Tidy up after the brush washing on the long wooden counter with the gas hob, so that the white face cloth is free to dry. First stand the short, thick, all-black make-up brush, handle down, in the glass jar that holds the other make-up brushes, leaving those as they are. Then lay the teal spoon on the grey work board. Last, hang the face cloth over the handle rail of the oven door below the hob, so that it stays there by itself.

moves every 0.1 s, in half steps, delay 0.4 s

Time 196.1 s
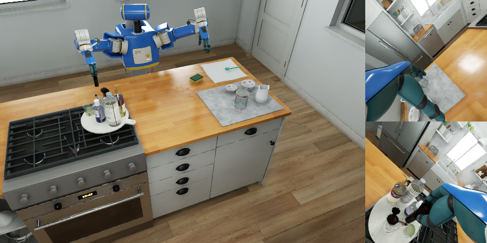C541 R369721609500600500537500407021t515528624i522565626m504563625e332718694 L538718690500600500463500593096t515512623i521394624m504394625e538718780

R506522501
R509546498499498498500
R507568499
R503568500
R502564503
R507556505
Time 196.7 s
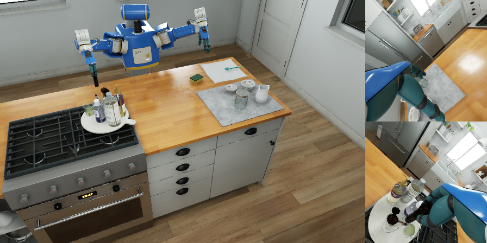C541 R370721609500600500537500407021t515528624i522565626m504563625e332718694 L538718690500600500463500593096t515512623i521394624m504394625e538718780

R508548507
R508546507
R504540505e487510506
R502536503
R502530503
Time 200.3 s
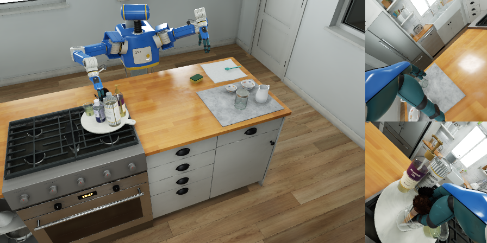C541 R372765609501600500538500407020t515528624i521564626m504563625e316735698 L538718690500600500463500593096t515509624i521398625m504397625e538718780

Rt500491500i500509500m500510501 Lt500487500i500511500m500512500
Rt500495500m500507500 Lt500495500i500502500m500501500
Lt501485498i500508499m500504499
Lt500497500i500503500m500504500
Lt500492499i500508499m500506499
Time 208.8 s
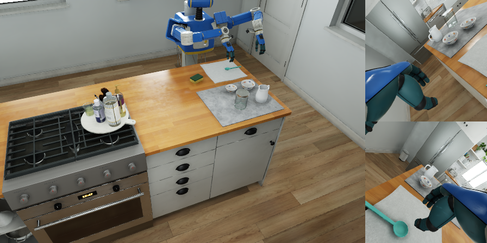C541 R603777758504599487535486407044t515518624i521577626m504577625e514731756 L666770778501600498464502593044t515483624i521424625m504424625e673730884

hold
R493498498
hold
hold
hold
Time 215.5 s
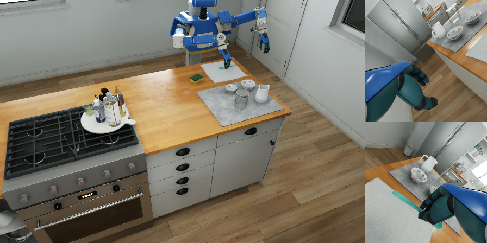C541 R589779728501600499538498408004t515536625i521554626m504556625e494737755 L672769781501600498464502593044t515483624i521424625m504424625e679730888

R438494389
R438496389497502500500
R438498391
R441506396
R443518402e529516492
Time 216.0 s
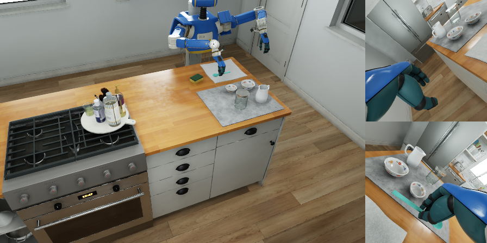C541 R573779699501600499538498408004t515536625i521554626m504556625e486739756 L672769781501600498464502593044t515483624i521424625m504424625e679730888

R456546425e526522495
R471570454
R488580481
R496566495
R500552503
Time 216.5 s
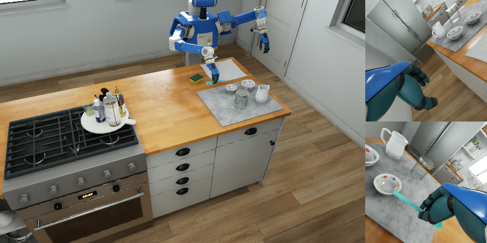C541 R559781673501600498537498407004t515536625i521554626m504556625e490743755 L672769781501600498464502593044t515483624i521424625m504424625e679729888

R500536503
R500522503
hold
hold
hold
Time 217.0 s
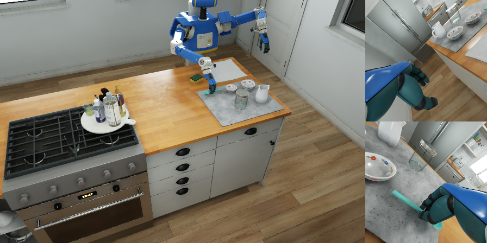C541 R557797669501600498537498407004t514536625i521554626m504556625e491750755 L672769781501600498464502593044t515483624i521424625m504424625e679730888

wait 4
Rt501510498i499494498m500497499
Rt500502500i500498500m500499500
Rt500498500i500501500m500502500
Rt500496500i500503500m500504500
Rt500494499i500509499m500507499
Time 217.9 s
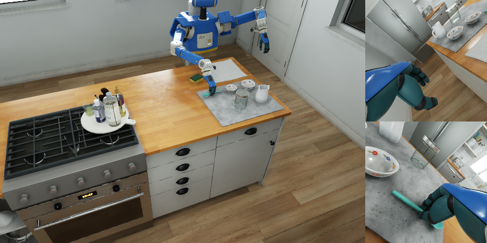C541 R557800669501600498537497407004t514536625i521554626m504556625e491751755 L672769781501600498464502593044t515483624i521424625m504424625e679730888

Rt501481498i500520499m500514499
Rt501484499i500520499m500515500
Rm500513501
Rt500496501i500505500
Rt500499500
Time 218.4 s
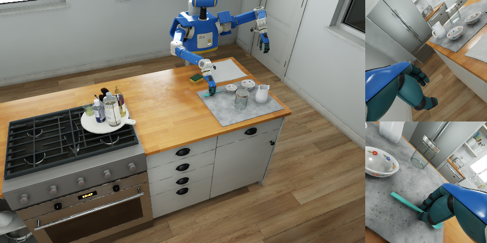C541 R557800669501600498537497407014t514531625i521559626m504561625e491751755 L672769781501600498464502593044t515483624i521424625m504424625e679730888

hold
Rt500501500
hold
hold
L492498499
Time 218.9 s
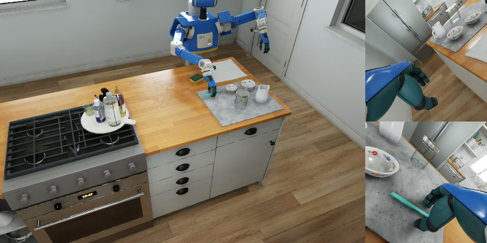C541 R557800669501600498537497407044t515517624i521576626m504576626e491751755 L672769781501600498464502593044t515483624i521424625m504424625e679730888

L473506491
R497488502 L452512484
R497460502 L439516477
R498430507 L436516477
R501404524500500500500 L433518476500502500500
R504406550 L434518478
R507430583500502500500e453458511 L433520476e504514441
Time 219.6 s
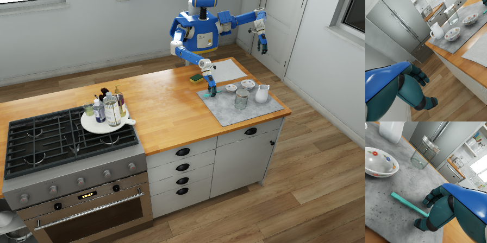C541 R557799669501600498537497407043t515517625i521576626m504576626e490751755 L666771779501600498464502593044t515483624i521424625m504424625e679731885

R508464608e443466514 L433518476
R510490622 L433518476
R509500625503502500500 L433520476
R512504625 L435518475500502500500
R512502625 L435520475
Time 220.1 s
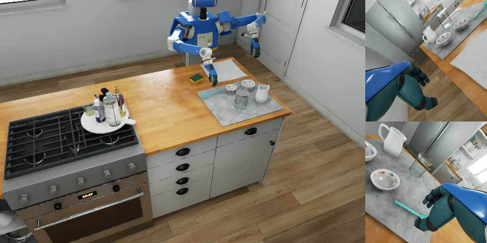C541 R558781680501600497537497407043t515518625i521576626m504576626e485742756 L651776773501600498465502594044t515483624i521424625m504424625e681735873

R512504625 L435520475
R513504627500502500500e483488508 L435520475e485516433
R512506625e494488505 L437522478e483514437
R513516620501502502500e503494500 L441532480e484520441
R509544602503502500500e506512495 L452544484e483528452
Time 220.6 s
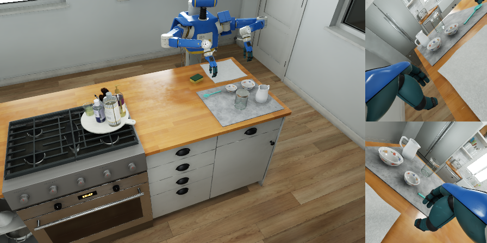C541 R561781710501600497535497407043t515518625i521576626m504576626e472738760 L635782767501600498465502594044t515483624i521424625m504424625e680740858

R508568578 L465554487e486530463
R505578545 L477558490
R501570517 L486552496
R500552503 L493540501
R500534503 L497528502497502500500
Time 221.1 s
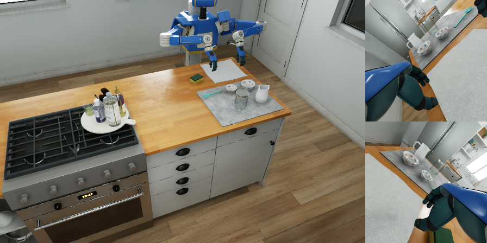C541 R564787737501600497534497406043t515518625i521576626m504576626e470737761 L622790761501600498466502594044t515483624i521424625m504424625e676744843

R500514503 L500514503
L500504503
R500498503
hold
hold
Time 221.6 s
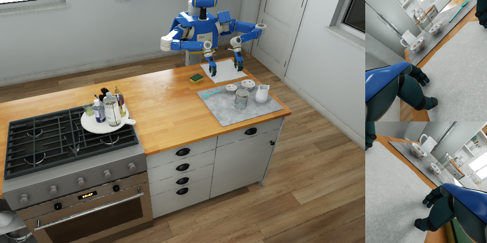C541 R564800740501600498534498406043t515518625i521576626m504576626e471745760 L619801760501600498466503594044t515483624i521424625m504424625e675751840

Rt500499500
hold
R501498502
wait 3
Rt500505500i500494500m501494500 Lt500494500i500505500m500504500
R500500500 L500500500
R500502500t500505500m500494500 L500502500m500504500
R500504500t500505500i500494500m500494500 L500504500t500495500i500505500m500504500
R498506501t500505500i500494500m500494500 Lm500504500
Rt500505500i500494500m500494500 L501504502t500496500i500505500m500504500
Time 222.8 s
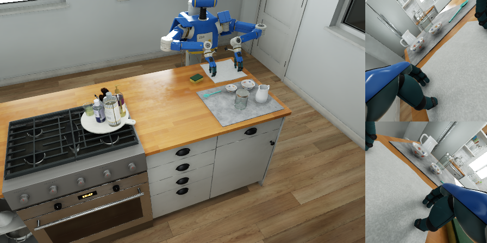C541 R564801740501600498534498406043t515518625i521575626m504575626e471745760 L619801760501600497466503594043t515482624i521425625m504425625e675751840

Rt500506500i500494500m500494500 Lt500495500i500505500m500504500
Rt500506500i500494500m500494500 Li500505500m500504500
Rt500507500i500494500m500494500 L502506499t500495500i500505500m500504500
Rt500507499i500493499m500494499 Lt500495500i500505500m500504500
Rt500507499i500493499m500494499 Lt500494500i500505500m500504500
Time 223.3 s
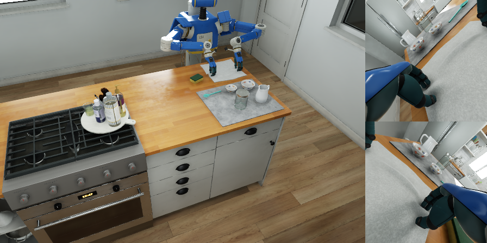C541 R564801741501600498534498406027t515523625i521565626m504565626e471745760 L619801760501600497466503594029t515476625i521432625m504432625e675751840

Rt500507500i500494500m500494500 Lt501494500i500506500m500504501
Ri500496500m500495500 Lt501494500i500506500m500504501
Rt500505500i500495500m500495500 Lt501493499i500506499m500505500
Rt501508499i500494499m500494499 Lt501493500i500506500m500506500
Rt501504499m500495500 Lt500494500i500506500m500506500
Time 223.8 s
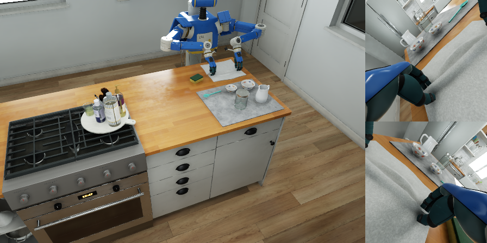C541 R564801741501600498534498406012t515530625i521557625m504557625e471746760 L619801760501600497466503594019t514472625i521439626m504437625e675751840

Rt501506498i499497499m500499499 L500504500t500495500i500506500m500505500
Rt502519494i498489496m500495497 L500506500t500494499i500508498m500506499
R500504500t504531488i497482492m501491495 Lt500497499i500505499m500506500
Rt505536484i498478489m501489494 Lm500506500
R499504498 Lt500494498i499505498m500504499
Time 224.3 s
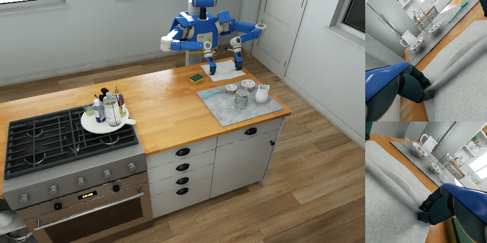C541 R564801740501600498534498406003t515532625i522551626m504550626e471746760 L619801760501600497466503594005t515465625i521446627m504445626e675751840

Lt502480494i498512496m500504497
R499506498t505535484 L500506503t503468488i498519492m500507495
Ri498478489 Lt505461482i497523488m501510493
Lm501510494
R499504498t505535484
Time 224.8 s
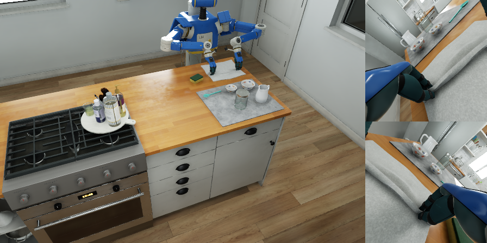C541 R564801740501600498534498406000t514535625i521550625m504550625e471746759 L619801760501600497466503594002t515467626i521450626m504450626e675751840

hold
Rm501488494
hold
L500504500
R499488498 L502488499
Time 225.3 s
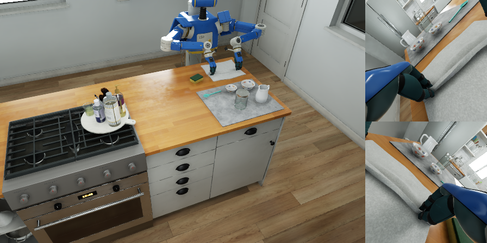C541 R564801740501600498534498406000t514535625i521550626m504550625e471746759 L619801760501600497466503594000t515464625i522449626m504450625e675751840

R499466498 L502464499
R498442497497500500500 L503440498
R497426500496500498500 L502426499496500498500
R498410501490500497500e496456508 L500412500490498497500e501458502
R500396497483500495500e496450508 L500396500485498494500e498448507
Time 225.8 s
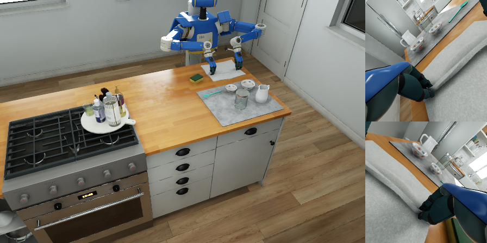C541 R564800740501600498534498406000t515535625i521550626m506550626e471745760 L619800760501600497466503594000t516464625i522449626m504450625e675751840

R503388495479498493500e496450511 L502388499481498492500
R503386495479498493500 L502384496478500492500
R503384495479498493500 L502384496478498492500
R502386493478500492500 L502384496479498493500
R503384495478498492500 L502386496481498492500
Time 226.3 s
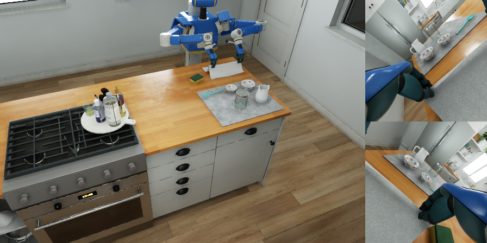C541 R565780739504599490534490406000t515535625i521551626m506551626e470737761 L620781759504600491466510593000t516464625i522449626m504450625e675742841

R503386495478498492500e498460514 L502386496480500490500
R503384495479498493500 L500384497478500492500
R502384493478500492500 L500384497478498492500
R502388496479500493500 L502388496479498493500e487458503
R503390495479498493500 L502390496478498492500
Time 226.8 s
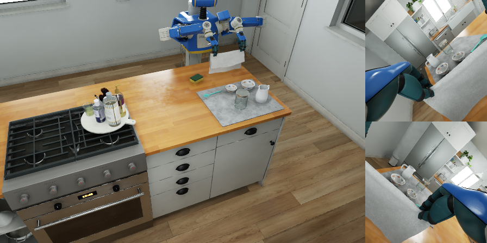C541 R566753736510596473534471410000t515535625i521551626m506551626e469727764 L621753757510596474466528590000t516463625i522449626m504450625e673732842

R502406496482498494500 L500406497482500494500
R502430499485498494500 L500430500486498496500
R500460500 L500460500492500496500
R500482500496500498500 L500480500
R500496500
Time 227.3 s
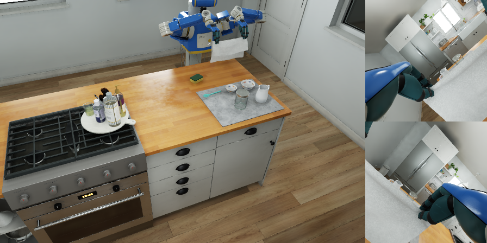C541 R567724734516589457533454418000t515536625i521551626m506551626e471717767 L621724755517589457468546582000t516463625i522448626m504450625e670721843

hold
R500498503
hold
hold
L501498504
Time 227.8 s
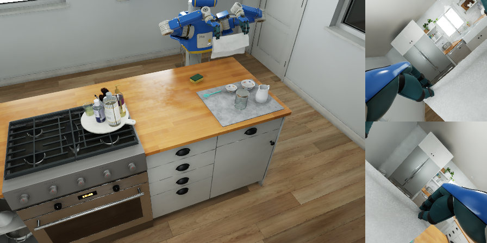C541 R567719733518587453532450419000t515536625i521551626m506551626e471716768 L622719754518587454468550581000t516463625i522448626m504450625e669719843

hold
R498498504
hold
hold
hold
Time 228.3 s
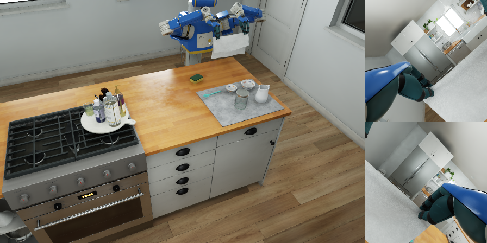C541 R567719733518587453532450419000t515536625i521551626m506551626e471716768 L622719754518587454468550581000t516463625i522448626m504450625e669719843

hold
hold
hold
hold
hold
